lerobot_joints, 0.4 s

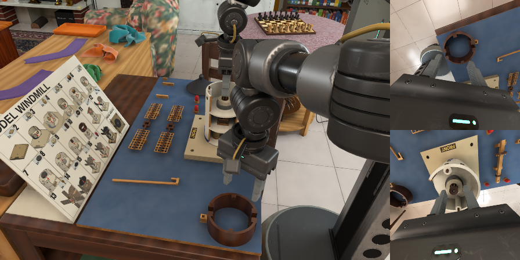R joints 112 -3 -109 97 -67 19 10, 469 15 214, 0 -1 -100, 1 -100 1, 40. L joints 114 55 -122 130 -72 3 -139, 402 356 170, 0 0 -100, 86 -51 0, 62. Torso joints 756. Base. Camera 432 808 661, 13 -78 -61, -99 -17 1
{"right_j1.pos": 112.0, "right_j2.pos": -3.4, "right_j3.pos": -109.4, "right_j4.pos": 96.9, "right_j5.pos": -67.1, "right_j6.pos": 19.3, "right_j7.pos": 10.1, "right_grip.pos": 36, "left_j1.pos": 114.4, "left_j2.pos": 54.8, "left_j3.pos": -122.1, "left_j4.pos": 130.0, "left_j5.pos": -72.2, "left_j6.pos": 3.3, "left_j7.pos": -138.8, "left_grip.pos": 56, "t1.pos": 755.8, "forward.pos": 0.0, "left.pos": 0.0, "turn_left.pos": 0.0}

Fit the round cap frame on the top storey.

{"right_j1.pos": 119.3, "right_j2.pos": 9.0, "right_j3.pos": -105.8, "right_j4.pos": 108.1, "right_j5.pos": -70.7, "right_j6.pos": 24.1, "right_j7.pos": 8.8, "right_grip.pos": 36, "left_j1.pos": 105.9, "left_j2.pos": 60.1, "left_j3.pos": -124.8, "left_j4.pos": 130.3, "left_j5.pos": -68.8, "left_j6.pos": -6.9, "left_j7.pos": -152.1, "left_grip.pos": 56, "t1.pos": 755.5, "forward.pos": 0.0, "left.pos": 0.0, "turn_left.pos": 0.0}
